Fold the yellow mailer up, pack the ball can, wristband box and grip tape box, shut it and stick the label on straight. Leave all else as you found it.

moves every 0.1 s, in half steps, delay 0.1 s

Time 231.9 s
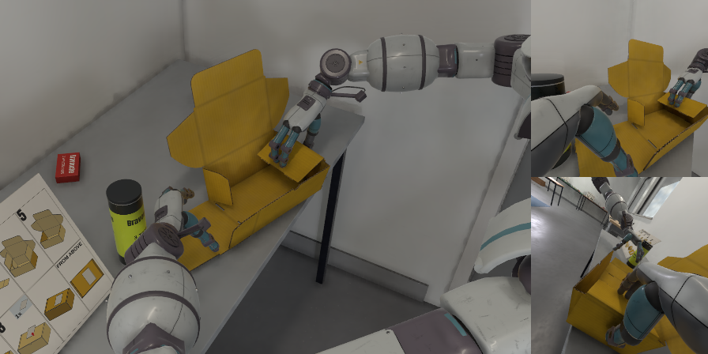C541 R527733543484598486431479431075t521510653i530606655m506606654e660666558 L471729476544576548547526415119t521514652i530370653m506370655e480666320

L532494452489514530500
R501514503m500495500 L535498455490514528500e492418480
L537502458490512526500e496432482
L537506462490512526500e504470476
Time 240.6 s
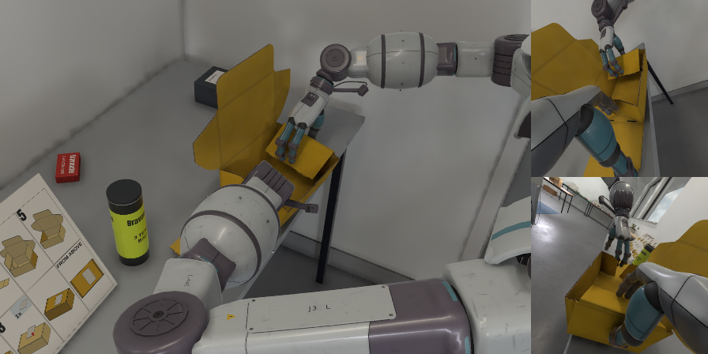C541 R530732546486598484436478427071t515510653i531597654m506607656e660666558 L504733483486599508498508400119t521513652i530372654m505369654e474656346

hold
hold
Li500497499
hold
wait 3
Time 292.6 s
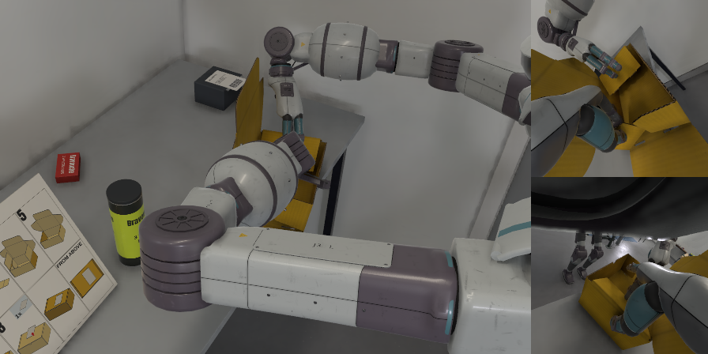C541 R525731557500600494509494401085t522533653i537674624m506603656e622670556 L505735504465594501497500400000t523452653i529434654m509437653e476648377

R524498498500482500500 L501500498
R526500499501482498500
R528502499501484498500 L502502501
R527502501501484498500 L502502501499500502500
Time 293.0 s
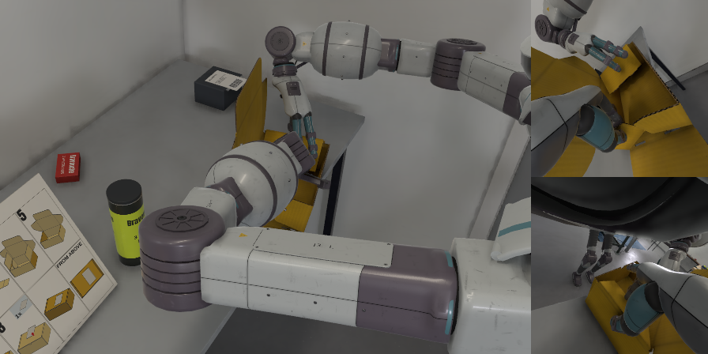C541 R530730556501600493522493403085t521534653i537674624m506603656e624670557 L505735504465594501496500400000t523452653i529434654m509436653e476648377

R525506501501484498500
R517514500506488502500
R509522499511494504500 L500502500502500501500
R503524497515498505500
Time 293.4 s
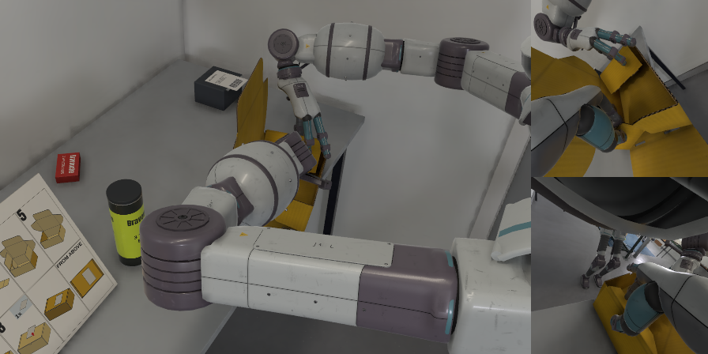C541 R535731556501600495532495406084t521535653i537674624m506603656e626669557 L505735504464593501496500400000t523452653i529434654m509437653e476648378

R501524496515500505500
R501514498509500503500 L498500499499500502500
Ri499500499
Ri499502497
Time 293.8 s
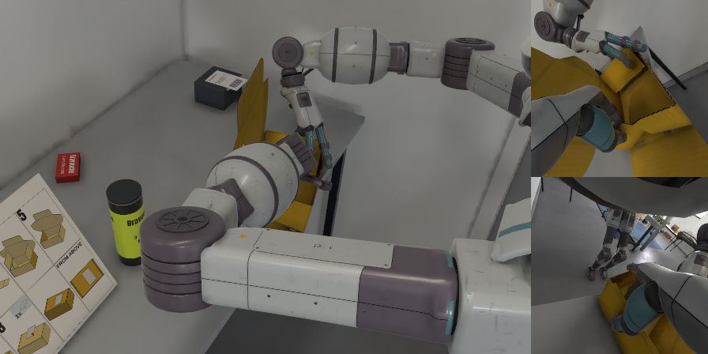C541 R535735556498600504533504406084t521535653i538675623m506603656e630669557 L505735504464593502496500400000t523452653i529434654m509436653e476648378

hold
R498502499i499500500
Ri500498502 L500502500
R500504500i500498503
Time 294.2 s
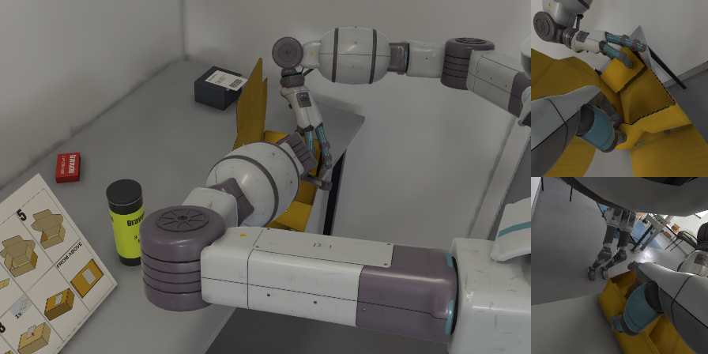C541 R535735556498600504533505406085t521535653i537676621m506604656e629670557 L505735504464593502496500400000t523452653i529434654m509436653e476648378

R500504500503500499500i500497504
Ri500495506
Ri500493507
Ri499493507
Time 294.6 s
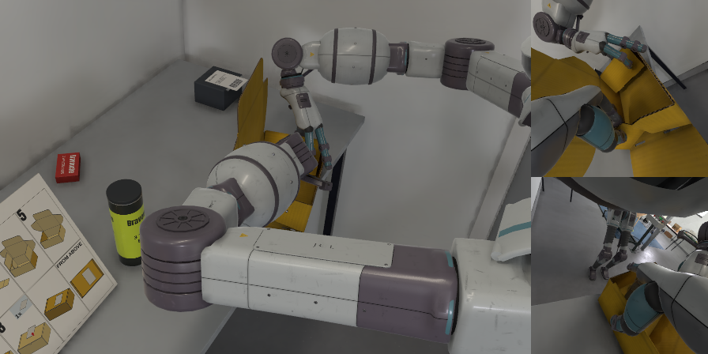C541 R535735556499600505534505406084t521535653i537675623m506604656e629670557 L505735504464593502496500400000t523452653i529434654m509436653e476648378

Ri499495505
Ri498498502
Ri498502498 Lm498513493
Ri498506493
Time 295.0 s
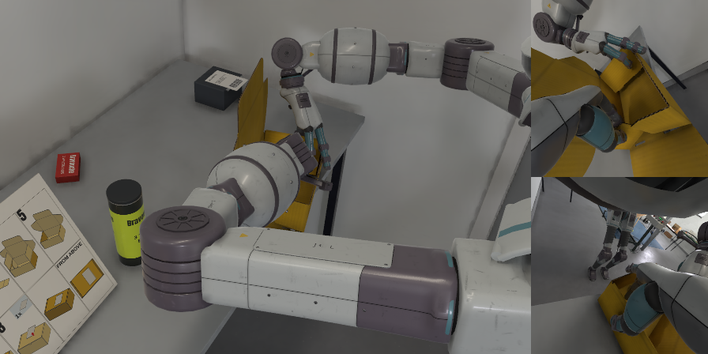C541 R535735556499600505533505406081t521535653i537670628m506604656e629670557 L505735504464593502496500400000t523452653i529434654m509436653e476648378

Ri499506492m500494499
Ri501505494m500484499
Ri502501500
Ri501498503
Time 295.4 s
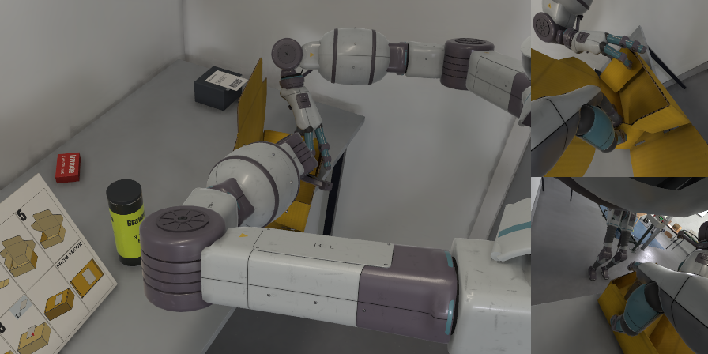C541 R535736556499600505533505406082t521535653i535676621m506599655e629670557 L505735504463593502496500400000t523452653i529434654m508436653e476648378

hold
Ri500498502
hold
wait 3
Lm498512493
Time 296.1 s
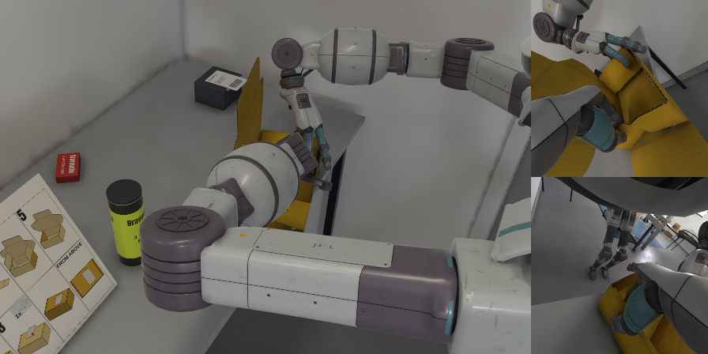C541 R535736556499600505533505406077t521534653i537674624m506590655e629670557 L505735504463593502496500400000t523452653i529434654m508436653e476648378

hold
R499500502 Lm499510494
Lm501506497
Lt505464482m502505498
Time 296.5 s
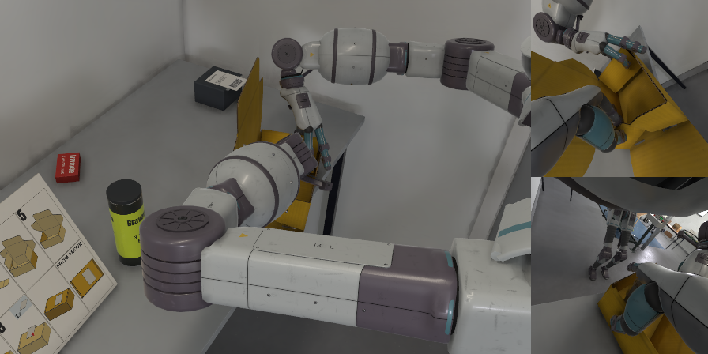C541 R535735556499600505533505406077t521534653i537674624m506590655e629670557 L505735504463593502496500400000t523452653i529434654m505436653e476648378

R502500501
Lt504465483m501507497
Lm501509496
Ri499494506m500493499
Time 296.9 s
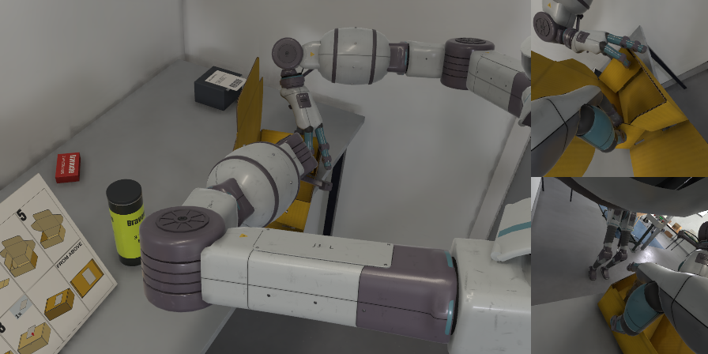C541 R535735556499600505533505406077t521534653i537674624m506589655e629669557 L505735504463593502496500400000t523451652i529434654m506435654e476648378

Ri497491509m500490502
Ri498491509
Rt499502500i498491508m500495501
Rt500501500i499490508m500496499
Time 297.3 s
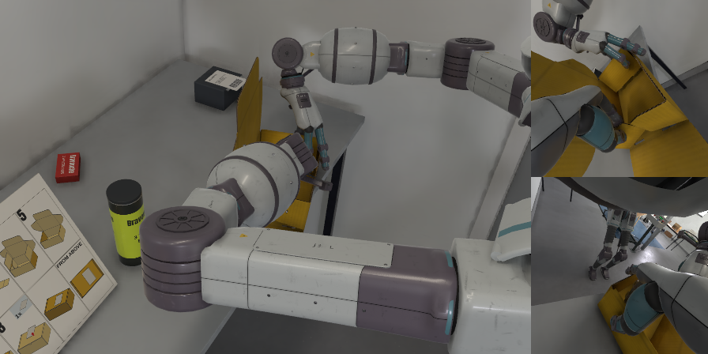C541 R535735556499600505533505406069t521534653i534665633m506582658e629669557 L505735504463593502496500400000t523451652i529434654m506436654e476648378

Ri499490508
Ri499490507
Ri498490507m500497500
Ri498492505
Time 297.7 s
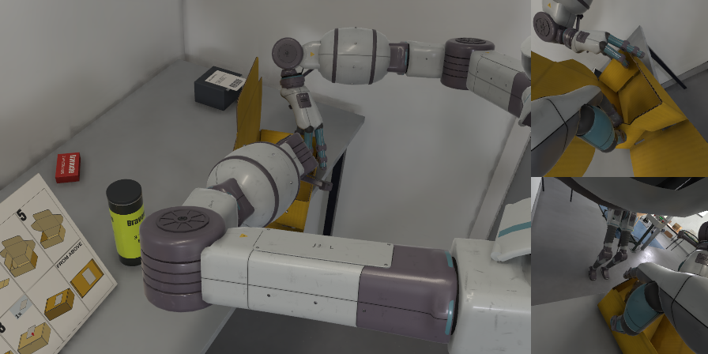C541 R535735556499600505533505406063t521534653i533653642m506581657e629669557 L505735504463593502496500400000t523451652i529434654m506436654e476648378

Ri499497502
hold
hold
hold
hold
Lt503465483
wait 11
Lt502465483
Ri501508495m501486495
Ri502508495m501482492
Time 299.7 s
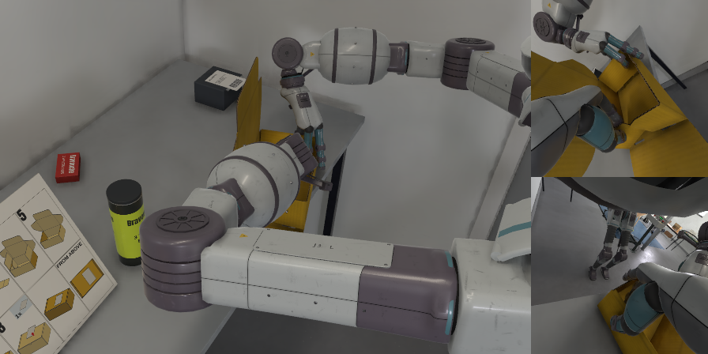C541 R535735556499600505533505406060t521534653i532650644m505580657e629669557 L505735504463593502496500400000t523451652i529434654m506436654e476649378

Ri502508495
Rt499503499i501504497m500494497
Ri499500500m500501500
Rt498503499i499499500m500502501
Rm500502501
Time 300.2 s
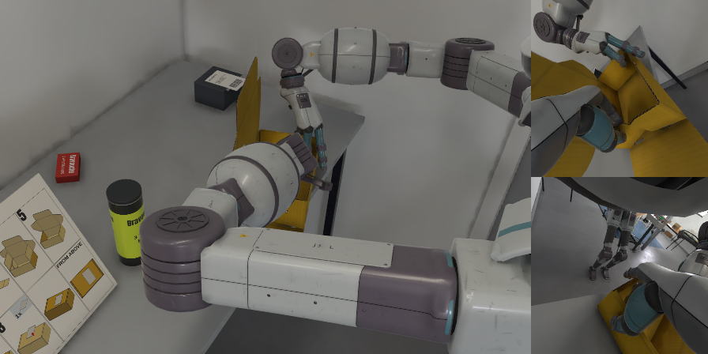C541 R535735556499600505533505406057t521534653i534657640m506567652e629669557 L505735504463593502496500400000t522451652i529434654m506435654e476648378

hold
hold
R498500499
hold
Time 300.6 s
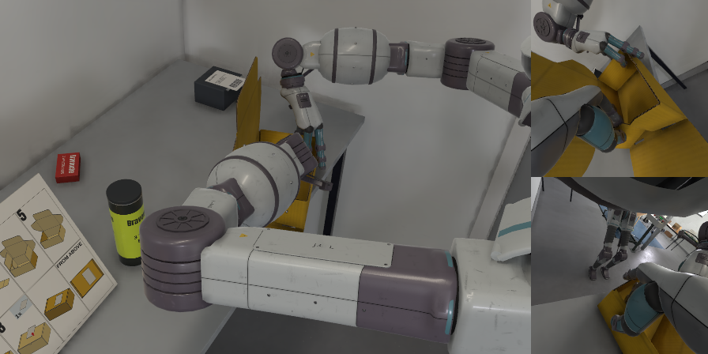C541 R535735556499600505533505406056t521535653i533652643m506569653e630669557 L505735504463593502496500400000t522451652i529434654m506435654e476648378

hold
R502504501
R503508503
R502510505 Lt501465483
R502512505
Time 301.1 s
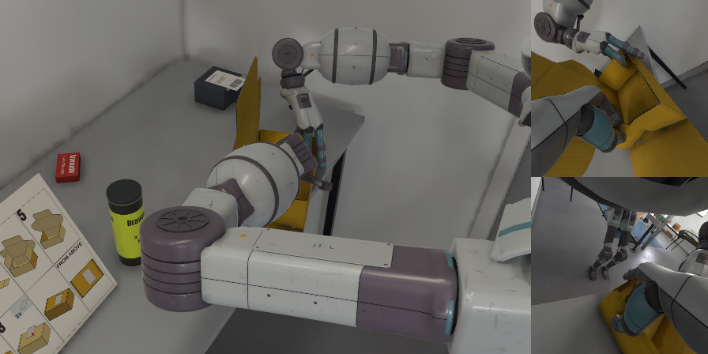C541 R535736556498600505533505406055t520535653i533652643m506569653e630670557 L505735504463593502496500400000t522451652i529434654m506435654e476648378

R503514503i501508495
R503514503
Ri501508495
Ri500503498
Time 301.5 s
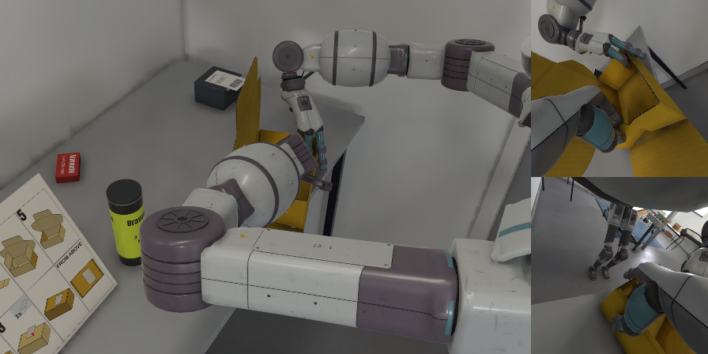C541 R536738557499600505533505406057t520536653i534656640m506570654e630670557 L505735504463593502496500400000t522451652i529434654m506435654e476649378

Ri500499501
Ri499497502
Rt501509501m501491496
Rt503520498m501485492
Rm501483490
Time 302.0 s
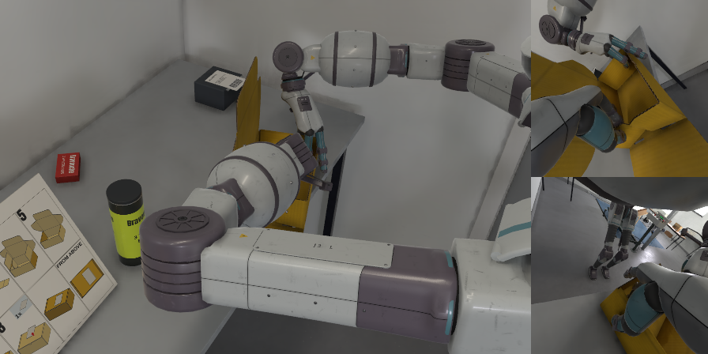C541 R536738557499600505533505406056t520537653i533656640m506570653e630670557 L505735504463593502496500400000t522451652i529434654m506435654e476649378

Rm501483489
Rm501483489
hold
hold
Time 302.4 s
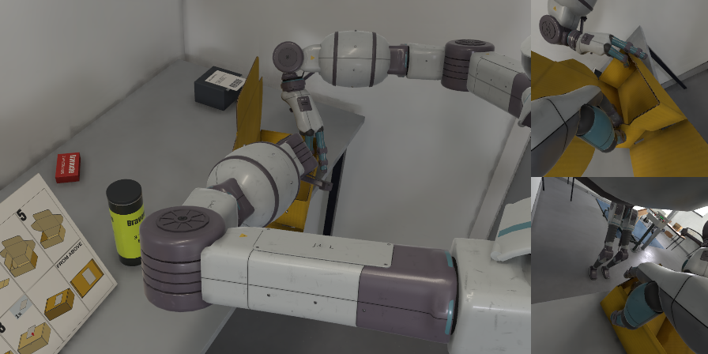C541 R536739557499600505533505406049t524542654i533656640m509567652e630670557 L505735504463593502496500400000t522451652i529434654m506435654e476648378

hold
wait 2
Rt501528489m498484490
Rt502531488
hold
